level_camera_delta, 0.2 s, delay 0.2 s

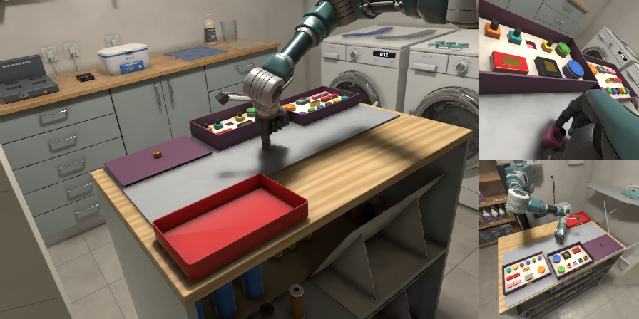R 31 418 920, 1 100 7, 14 -7 99, 20, tips 15 23 124, 15 71 126, 7 43 74, -10 41 66, -21 39 59. Base. Camera 449, -5 45 89, 99 10 0

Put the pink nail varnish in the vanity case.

R500500500500500500489t501510499i501490498m500500499r500500499l500500500
